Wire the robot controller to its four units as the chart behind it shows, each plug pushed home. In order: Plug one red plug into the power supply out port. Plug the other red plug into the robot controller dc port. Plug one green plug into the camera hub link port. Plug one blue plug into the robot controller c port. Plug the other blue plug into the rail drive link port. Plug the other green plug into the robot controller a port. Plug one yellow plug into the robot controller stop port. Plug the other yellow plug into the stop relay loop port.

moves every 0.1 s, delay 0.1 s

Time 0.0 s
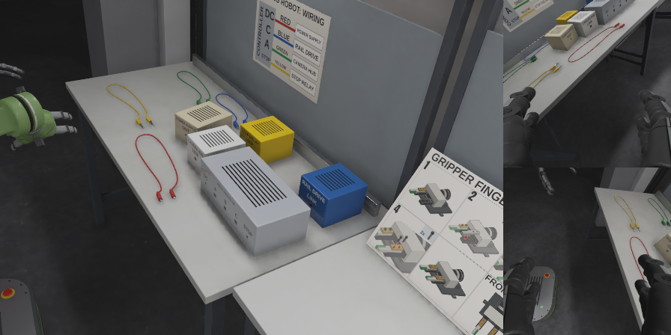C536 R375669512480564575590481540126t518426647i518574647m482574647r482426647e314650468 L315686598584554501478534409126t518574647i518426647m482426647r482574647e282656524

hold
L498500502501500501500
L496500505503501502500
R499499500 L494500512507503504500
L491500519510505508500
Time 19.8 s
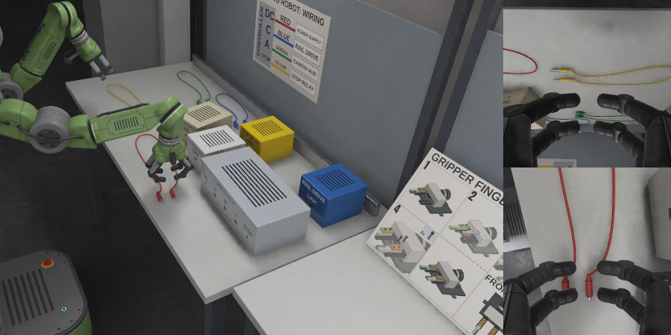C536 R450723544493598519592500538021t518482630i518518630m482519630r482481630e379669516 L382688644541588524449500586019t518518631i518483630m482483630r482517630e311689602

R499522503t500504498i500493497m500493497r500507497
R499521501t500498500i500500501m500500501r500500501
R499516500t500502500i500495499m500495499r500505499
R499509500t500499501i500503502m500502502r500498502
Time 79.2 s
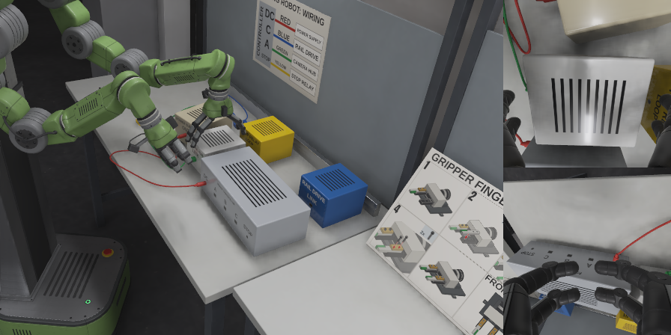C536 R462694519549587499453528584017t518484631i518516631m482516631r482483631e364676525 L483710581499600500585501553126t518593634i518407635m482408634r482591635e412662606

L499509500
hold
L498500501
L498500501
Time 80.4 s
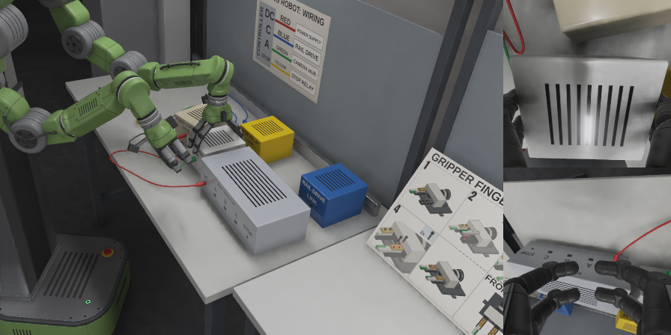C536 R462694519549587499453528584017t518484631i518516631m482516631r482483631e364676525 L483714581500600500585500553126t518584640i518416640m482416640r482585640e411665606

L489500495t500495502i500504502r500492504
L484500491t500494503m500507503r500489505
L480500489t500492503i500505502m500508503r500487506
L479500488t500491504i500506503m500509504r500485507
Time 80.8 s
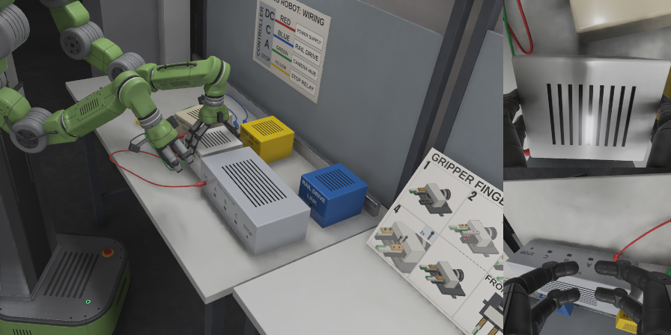C536 R463694520549587499453528584017t518484631i518516631m482516631r482483631e364676525 L479714579499600499585501553126t518585640i518418641m482418641r482586639e409666606

L480500488t500490504i500507503m500510504r500484507
L481500488t500490505i500508504m500511505r500482508
L481500489t500489505i500510504m500512505r500481508
L480500489i500511505m500514506r500479508
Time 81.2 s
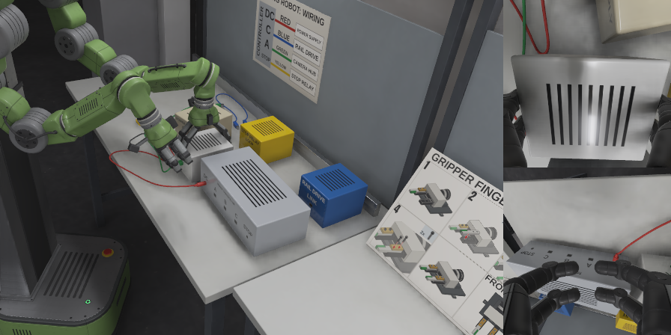C536 R463694520549587499453528584017t518484631i518516631m482516631r482483631e364676525 L471714574500600499585501553126t518583640i518418641m482418641r482585639e402668605

L482501489t500488505i500512505m500515506r500478508
L485501491t500486506i500513506m500517507r500477509
L489500494t500486506i500515506m500519507r500476509
Lt500485506i500517506m500520507r500475509
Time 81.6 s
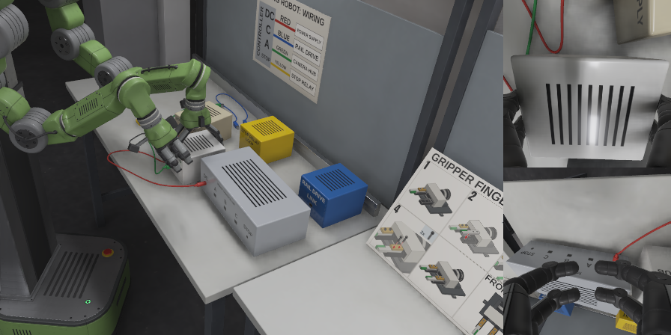C536 R462694520549587499453528584017t518484631i518516631m482516631r482483631e364676525 L466714571500600499585501553126t518583641i518418641m482418641r482583640e399669604

Lt500493503i500508503m500510504r500488505
Lt500501500i500499500m500500501r500501500
Lt500501499m500499499r500501499
Lt500502499i500498499m500499499r500501499
Lt500501499i500499499m500499499r500501499
Lt500502498i500498498m500497498r500501499
Lt500506495i500494496m500494496r500505497
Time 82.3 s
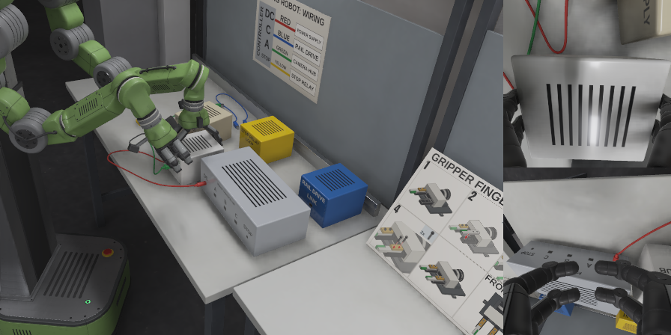C536 R462694519549587499453528584017t518484631i518516631m482516631r482483631e364676525 L466714571499600500585501553126t518586639i518416640m482416639r482587637e399669604

Lt500507495i500494496m500493496r500507496
Lt500505497i500494497r500507496
Lm500497498r500502499
L499500501i500498499m500498499
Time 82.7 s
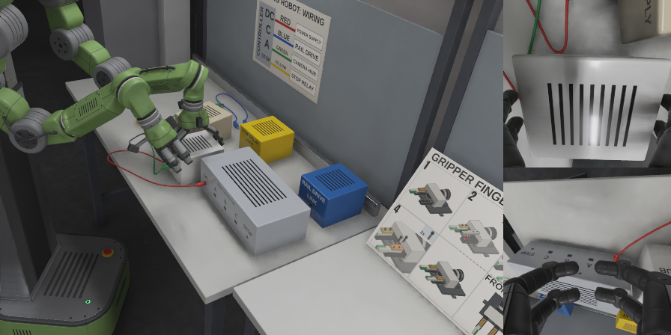C536 R462694519549587499453528584017t518484631i518516631m482516631r482483631e364676525 L465714570500600500585500553126t518593634i518409635m482409636r482594633e399669604

Lr500498501
hold
hold
hold
L499493500
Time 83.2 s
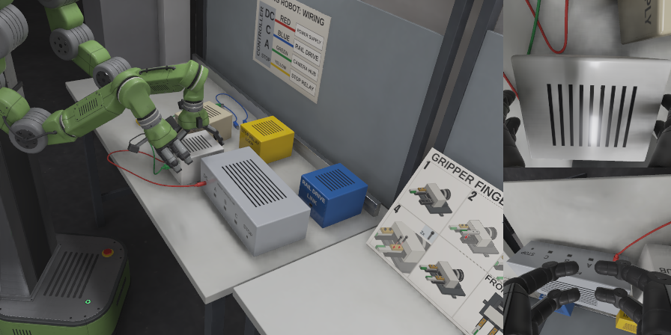C536 R462694519549587499453528584017t518484631i518516631m482516631r482483631e364676525 L465714570500600500585500553126t518593634i518408635m482407635r482592634e398670604

L499486500500500499500
L499476501499500497500
L499469501497500494500
L497468502492500486500
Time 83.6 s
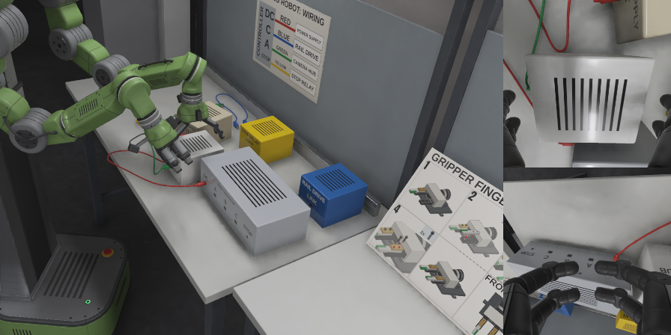C536 R462694519549587499453528584017t518484631i518516631m482516631r482483631e364676525 L466706570503600499585498553126t518593634i518408635m482407635r482592634e398668604

L496471502488500478500
L495476502488500476500
L496482502489500479500
L498488501492500485500
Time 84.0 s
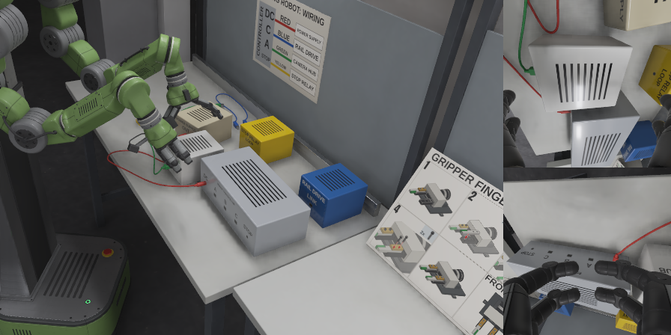C536 R462694519549587499453528584017t518484631i518516631m482516631r482483631e364676525 L465694570534593483582480554126t518593634i518408635m482407635r482592634e387675610

L500493501495500491500
L500497500
hold
hold
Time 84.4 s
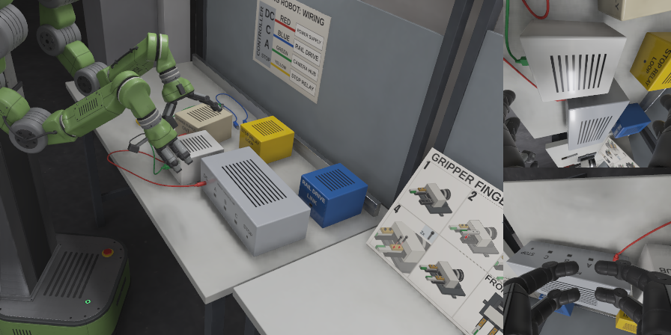C536 R462694519549587499453528584017t518484631i518516631m482516631r482483631e364676525 L465691570544587477579475556126t518593634i518408635m482407635r482592634e380679614

hold
B500499503
B500498512
B499496526
B498494539
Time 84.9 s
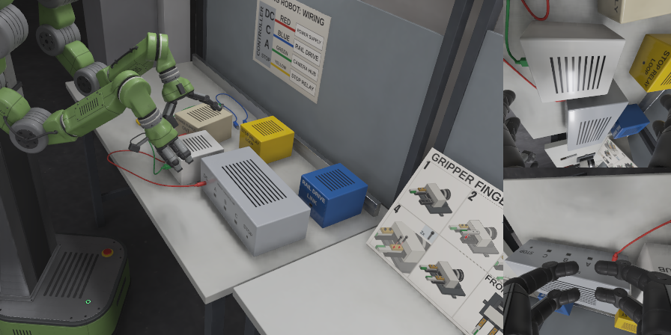C536 R463694521549587499451528583017t518484631i518516631m482516631r482483631e365676525 L465691572544587478578475557126t518593634i518408635m482407635r482592634e379679614

B498492550
L498499501500500499500 B499490559
B498488566
B498488571
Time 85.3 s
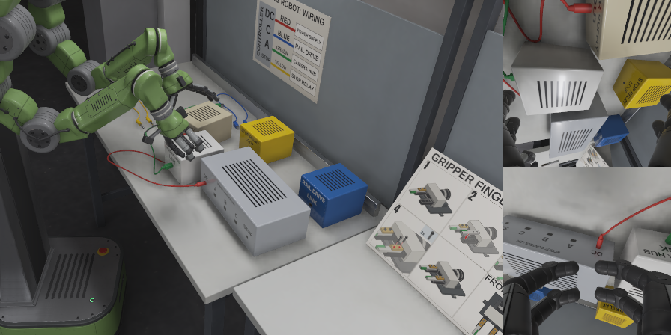C536 R470694540548587508438528573017t518484631i518516631m482516631r482483631e373676527 L463691590548587486567474570126t518593634i518408635m482407635r482592634e370679617

B498488574
B498488573
B498488570
B498489564
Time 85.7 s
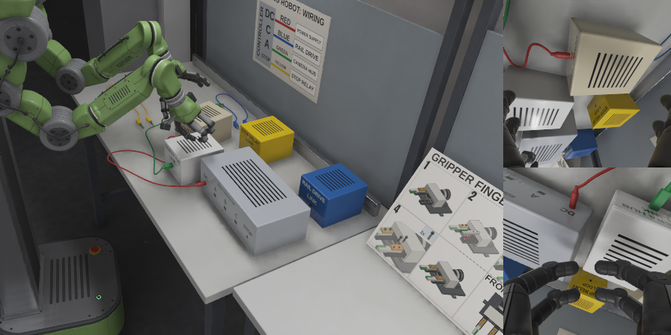C536 R474694565545587518423528558017t518484631i518516631m482516631r482483631e382676531 L456692613550587497550474583126t518593634i518408635m482407635r482592634e359679618

B498491556
B499493545
B499494533
B499496521
